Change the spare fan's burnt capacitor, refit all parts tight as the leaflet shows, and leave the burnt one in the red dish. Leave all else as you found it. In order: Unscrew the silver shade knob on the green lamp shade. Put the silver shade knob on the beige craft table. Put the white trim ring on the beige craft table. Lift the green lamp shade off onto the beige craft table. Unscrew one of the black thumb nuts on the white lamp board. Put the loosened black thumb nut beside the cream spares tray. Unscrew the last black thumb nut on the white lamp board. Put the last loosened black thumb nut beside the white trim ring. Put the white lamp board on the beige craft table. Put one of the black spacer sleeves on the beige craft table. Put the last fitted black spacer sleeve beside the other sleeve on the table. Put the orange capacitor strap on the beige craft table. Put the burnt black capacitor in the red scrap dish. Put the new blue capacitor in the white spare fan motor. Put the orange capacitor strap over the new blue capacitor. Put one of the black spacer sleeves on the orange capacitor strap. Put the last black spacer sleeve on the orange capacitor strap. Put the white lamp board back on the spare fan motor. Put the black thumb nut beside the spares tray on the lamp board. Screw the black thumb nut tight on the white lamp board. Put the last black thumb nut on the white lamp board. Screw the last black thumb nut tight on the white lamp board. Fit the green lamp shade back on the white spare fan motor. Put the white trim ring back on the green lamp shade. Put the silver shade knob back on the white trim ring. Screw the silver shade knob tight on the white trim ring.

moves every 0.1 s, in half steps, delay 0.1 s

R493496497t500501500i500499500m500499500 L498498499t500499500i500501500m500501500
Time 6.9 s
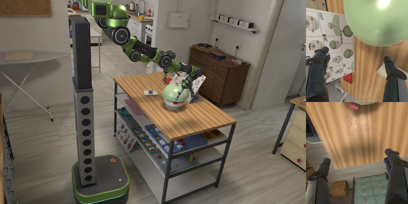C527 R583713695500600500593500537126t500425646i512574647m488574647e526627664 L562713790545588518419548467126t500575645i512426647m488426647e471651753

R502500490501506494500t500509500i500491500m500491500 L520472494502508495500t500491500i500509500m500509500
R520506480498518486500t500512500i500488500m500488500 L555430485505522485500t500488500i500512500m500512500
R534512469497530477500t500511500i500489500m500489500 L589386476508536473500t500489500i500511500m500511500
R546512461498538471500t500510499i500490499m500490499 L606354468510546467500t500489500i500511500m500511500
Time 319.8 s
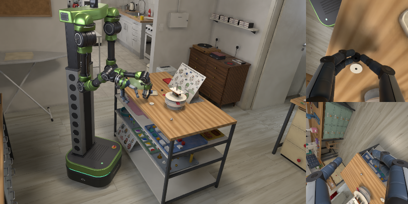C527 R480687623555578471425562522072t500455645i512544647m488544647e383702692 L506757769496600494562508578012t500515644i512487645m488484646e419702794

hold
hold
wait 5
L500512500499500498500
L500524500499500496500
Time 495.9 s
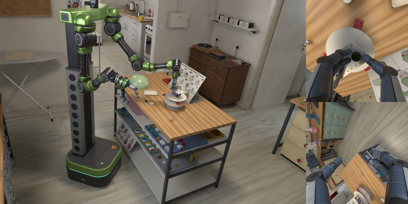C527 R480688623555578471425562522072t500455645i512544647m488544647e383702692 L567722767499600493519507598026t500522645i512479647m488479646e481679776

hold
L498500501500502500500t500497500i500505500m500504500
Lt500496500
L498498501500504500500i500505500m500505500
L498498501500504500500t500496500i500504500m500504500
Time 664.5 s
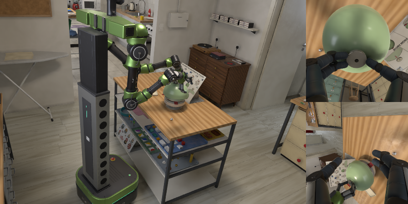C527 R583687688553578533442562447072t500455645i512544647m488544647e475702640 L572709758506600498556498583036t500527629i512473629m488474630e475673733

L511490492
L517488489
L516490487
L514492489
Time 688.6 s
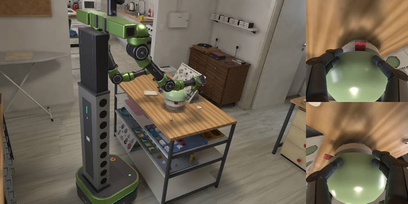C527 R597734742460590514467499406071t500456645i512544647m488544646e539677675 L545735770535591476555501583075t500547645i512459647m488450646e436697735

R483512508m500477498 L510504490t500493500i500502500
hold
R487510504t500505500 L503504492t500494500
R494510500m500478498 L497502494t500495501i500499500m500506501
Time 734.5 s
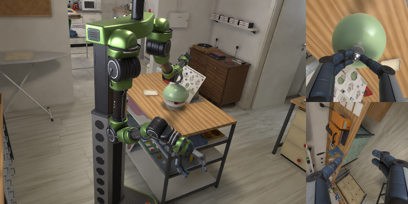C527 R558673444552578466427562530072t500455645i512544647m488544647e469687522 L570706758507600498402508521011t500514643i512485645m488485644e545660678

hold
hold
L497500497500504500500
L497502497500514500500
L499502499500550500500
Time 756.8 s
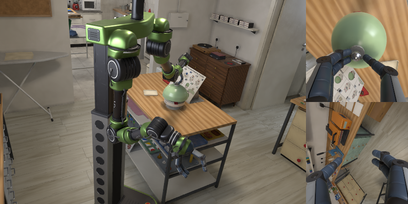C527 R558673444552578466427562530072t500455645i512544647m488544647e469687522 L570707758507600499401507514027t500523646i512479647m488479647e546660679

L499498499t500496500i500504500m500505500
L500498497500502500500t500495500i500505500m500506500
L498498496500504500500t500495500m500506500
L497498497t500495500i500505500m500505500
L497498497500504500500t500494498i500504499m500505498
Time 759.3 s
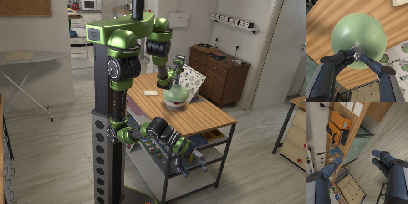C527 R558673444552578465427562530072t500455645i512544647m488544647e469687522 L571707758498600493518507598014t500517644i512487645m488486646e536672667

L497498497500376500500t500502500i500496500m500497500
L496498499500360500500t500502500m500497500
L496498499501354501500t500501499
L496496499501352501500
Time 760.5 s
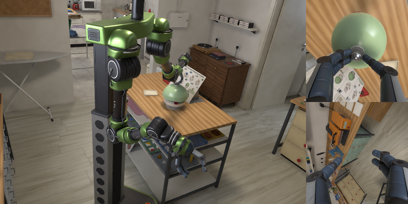C527 R558673444552578466427562530072t500455645i512544647m488544647e469687522 L570707758507600499401507514026t500522645i512479646m488479646e546660679

L499498499t500496500i500504500m500504500
Lt500495500i500505500
L499498499500502500500t500495500m500504500
Lt500495500i500505500m500504500
L499498499500504500500t500499500i500501500m500499500
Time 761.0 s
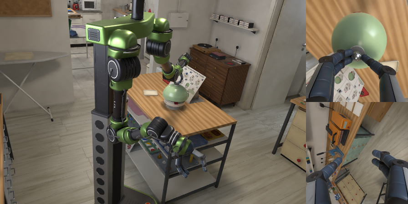C527 R558673444552578465427562530072t500455645i512544647m488544647e469687522 L570707758507600499401507514018t500518645i512483647m488482646e546660679

L499498499500504500500t500490495i500508497m500507497
L499498499500512500500t500480490i500515493m500515494
L499498499501548499500t500476488i500518492m500518493
L500496500501590499500t500477488i500518492m500518493
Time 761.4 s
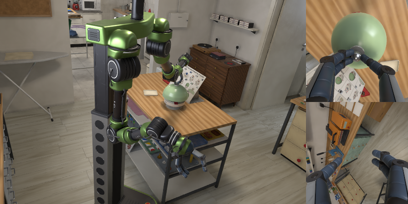C527 R558673444552578466427562530072t500455645i512544647m488544647e469687522 L570707758507600498402507517013t500516644i512485646m488484646e546660679

L500496500501624499500t500476487i500519491m500518492
L500496500500640500500i500519492
L501496499503646500500
L501496499503648500500m500519492
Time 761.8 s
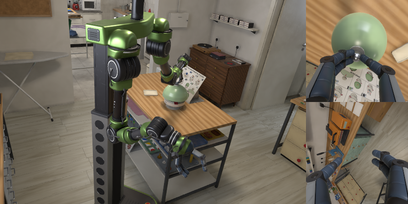C527 R558673444552578465427562530072t500455645i512544647m488544647e469688522 L571707758506600494425508566012t500515644i512486645m488485645e543666673

L500496497503648500500
L500496497503642500500
L500496497504604498500
hold
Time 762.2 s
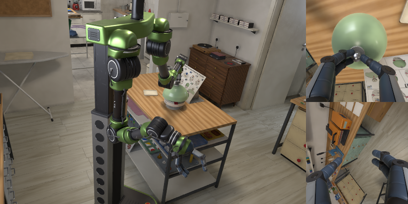C527 R558673444552578465427562530072t500455645i512544647m488544647e469687522 L571707758500600491494509599012t500516644i512487645m488486645e538671668

L498496496503526497500
Lm500517493
hold
hold
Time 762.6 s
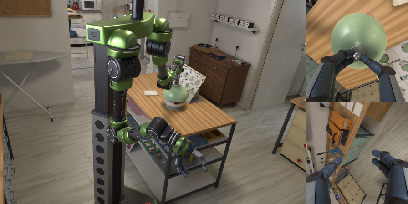C527 R558673444552578465427562530072t500455645i512544647m488544647e469687522 L571707758498600493520507598012t500515644i512487646m488486645e536672667

L497496497500498500500t500481492i500514494m500513495
L497496497500490500500t500494498i500505499m500505499
L496496496500454500500t500501500i500499500m500499500
L496496496500414500500t500502500i500498500m500498500
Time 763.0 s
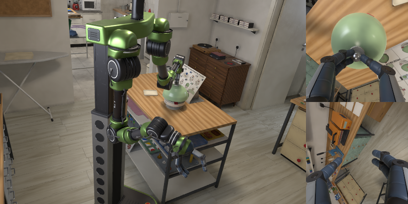C527 R558673444552578465427562530072t500455645i512544647m488544647e469687522 L571707758499600493519507598013t500516644i512487646m488485646e536672667

L496498496500382500500t500502500i500496500m500497500
L496498499500368500500m500497500
L496498499500362500500t500500499
L497496500501360501500t500500499
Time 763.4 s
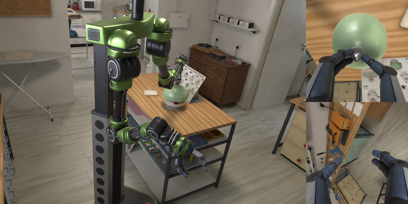C527 R558673444552578466427562530072t500455645i512544647m488544647e469687522 L571707758503600493467508594020t500520645i512483646m488483646e539670669

L496496499501358501500
L496496499500364503500
L496496499500394503500
L496496499500428503500i500498500m500499500
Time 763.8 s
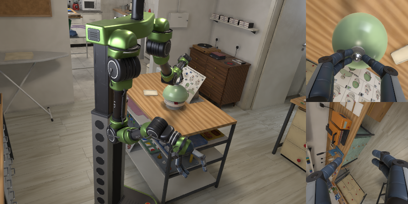C527 R558673444552578466427562530072t500455645i512544647m488544647e469687522 L571707758507600496411508546021t500520644i512482646m488481646e544664675

L496496499500460503500t500501501i500497500m500498500
L497498497500480500500t500502501i500497500
Lt500502501m500498500
L499498499m500498501
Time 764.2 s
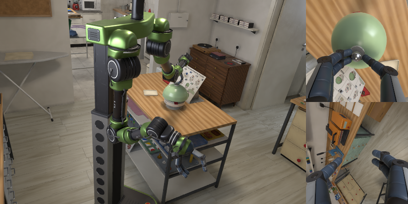C527 R558673444552578466427562530072t500455645i512544647m488544647e469687522 L570707758507600499401507515024t500521645i512480646m488480646e546660679

Li500499501
hold
Li500499500
hold
Lt500497501i500505500m500505500
Lt500496501m500506500
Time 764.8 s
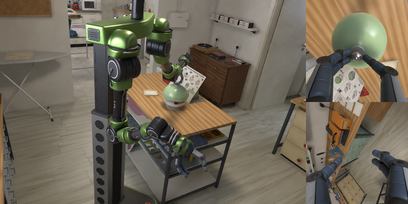C527 R558673444552578465427562530072t500455645i512544647m488544647e469687522 L571707758507600499401507514027t500522645i512478647m488478647e546660679

L497498500500502500500t500496500i500505500m500506500
Lt500494500i500505500m500505500
L497498500500504500500t500492497i500506498m500506498
L497498500500504500500t500483493i500512495m500512495
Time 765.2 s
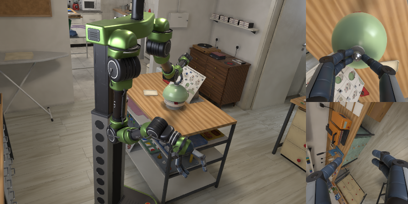C527 R558673444552578466427562530072t500455645i512544647m488544647e469687522 L571707758507600499401507515017t500518646i512484647m488484647e546660679

L497498500500512500500t500479489i500516493m500517492
L497498500500548500500t500482491i500514494m500514494
L500498500500590500500t500482492i500514494m500515494
L500496500501622499500t500481492i500515494
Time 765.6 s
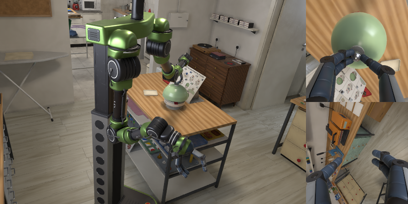C527 R558673444552578465427562530072t500455645i512544647m488544647e469687522 L570707758507600498403507522013t500515644i512485646m488485646e545660678

L500496500501638499500t500480491i500516494m500516494
L500496500503646500500
L500498500503648500500
L500498497503648500500
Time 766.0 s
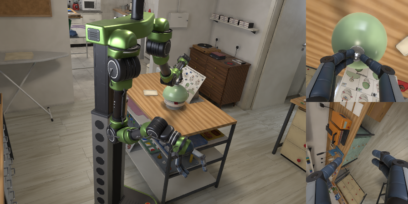C527 R558673444552578465427562530072t500455645i512544647m488544647e469687522 L571707758505600493440508579012t500515644i512486646m488486646e541667672

L500496497503640500500
L499496499503602500500t500481492i500514494m500515494
L499496499503560497500
hold
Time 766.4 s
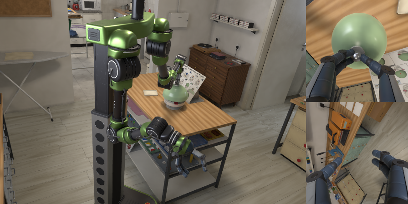C527 R558673444552578465427562530072t500455645i512544647m488544647e469687522 L571707758498600492509508599012t500516645i512486646m488486646e537671668

Lt500482492m500514494
Lt500483493i500513495m500513495
hold
L497498497500500500500t500487495i500510496m500510496
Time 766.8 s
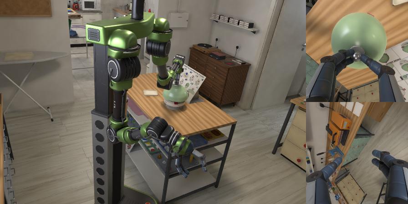C527 R558673444552578465427562530072t500455645i512544647m488544647e469687522 L571707758499600493521507598012t500516645i512486646m488486646e536672668

L497498497500498500500t500496499i500503499m500504499
L497498497500490500500t500501500i500499500m500499500
L497498497500452500500t500502500i500498500m500498500
L496498499499410501500t500503500i500497500m500497500
L496498499499376501500t500503500i500496500m500496500
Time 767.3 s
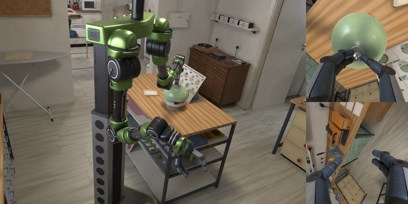C527 R558673444552578466427562530072t500455645i512544647m488544647e469687522 L571707758499600493514507599017t500518645i512485646m488484647e536671668

L496498499501360501500i500496500
L496498499501354501500
L496496499503350503500i500498500m500498500
L496496499501350501500t500501500i500498500m500498500
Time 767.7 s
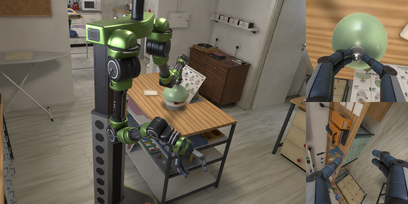C527 R558673444552578466427562530072t500455645i512544647m488544647e469687522 L571707758504600493447508584023t500521645i512481646m488481647e541668671

L496496499500358503500
L494496500500396503500t500501500
L494496500500440503500t500501500
hold
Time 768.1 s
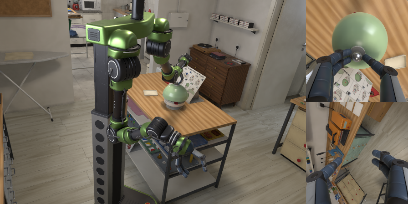C527 R558673444552578466427562530072t500455645i512544647m488544647e469687522 L571707758508600498403508525026t500522645i512479646m488479647e545661678

hold
hold
hold
Lt500496500i500504500m500504500
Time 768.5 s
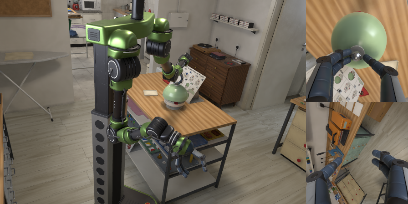C527 R558673444552578466427562530072t500455645i512544647m488544647e469687522 L570707758507600499401507514027t500523645i512479646m488479647e546659679

L499498499500502500500t500495500m500505500
L499498499500504500500t500495500i500504500m500505500
Lt500495500i500504500m500505500
L497498497500504500500t500498500i500501500m500501500
L497498497500512500500t500490496i500507498m500508497
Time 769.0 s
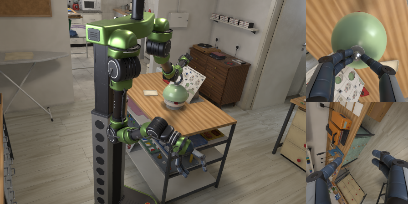C527 R558673444552578465427562530072t500455645i512544647m488544647e469687522 L571707758507600499401507515017t500518646i512483646m488484647e546660679

L499498499500548500500t500480490i500515494m500516493
L500498500501590499500t500477487i500518492m500519491
L500498500501624499500t500481491i500514494m500515494
L501496499501640499500t500479490i500517493m500518493
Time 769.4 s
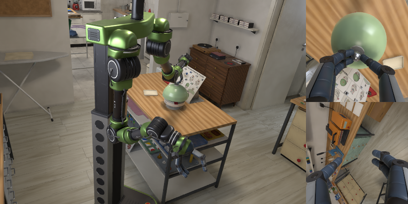C527 R558673444552578465427562530072t500455645i512544647m488544647e469687522 L570707758507600497406507535012t500515644i512485646m488486646e545662677

L501496499501646501500t500476488i500518492m500520491
L501496499501648501500i500519492
L500496497503648500500i500518492
L500496497503640497500m500519492
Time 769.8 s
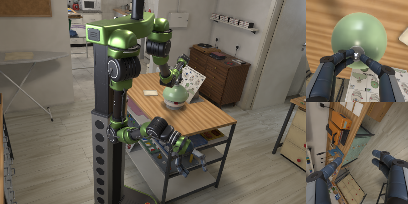C527 R558673444552578465427562530072t500455645i512544647m488544647e469687522 L571707759503600492457508590012t500515644i512486645m488486646e540669670

L500496497503604497500
hold
L497496497
Lt500477489i500517493
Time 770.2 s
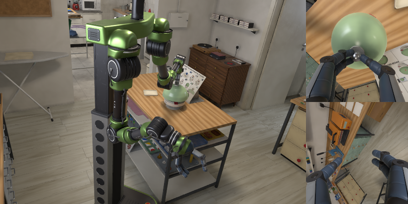C527 R558673444552578465427562530072t500455645i512544647m488544647e469687522 L571707758498600492517508598012t500515644i512486645m488486646e536671668

hold
hold
Lt500483492i500513495m500514494
L497496497500490500500t500494498i500504499m500505499
L496496496500452500500t500501500i500499500m500499500
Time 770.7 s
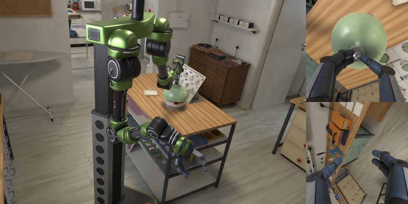C527 R558673444552578465427562530072t500455645i512544647m488544647e469687522 L571707758499600493520507598012t500515644i512486646m488486646e536672668

L494498497500408500500t500502500i500498500m500498500
L494498497500376500500t500502500i500496500m500497500
L496498499501360501500t500502500m500497500
L497498500501354501500i500497500
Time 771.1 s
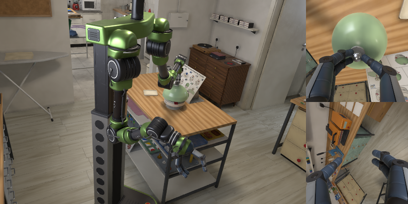C527 R558673444552578466427562530072t500455645i512544647m488544647e469687522 L571707758502600492483508598018t500519645i512484646m488484646e538670668

L497496500501350501500t500500499
L497496500501350501500m500498500
L496496499500358503500t500501500i500499500m500497500
L496496499500396503500t500500501
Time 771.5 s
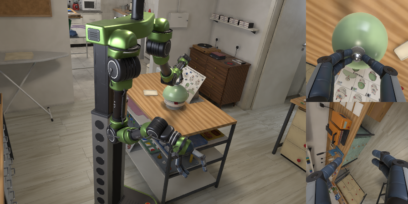C527 R558673444552578466427562530072t500455645i512544647m488544647e469687522 L571707758507600495418509556021t500520644i512481646m488482646e543665674

L496496499500440503500i500499500
Lt500500501
L496496499t500501500i500499500
Lt500502500i500498501m500499500
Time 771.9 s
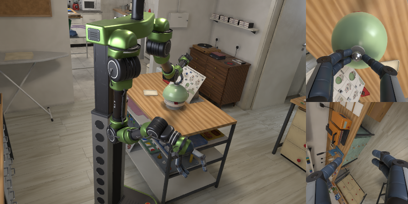C527 R558673444552578465427562530072t500455645i512544647m488544647e469687522 L571707758507600499401507515023t500520645i512480646m488479646e546660679

hold
Lt500496500i500503500m500504500
Lt500496500i500505500
L499498499500502500500t500496500m500505500
L499498499500504500500t500496500i500505500m500505500
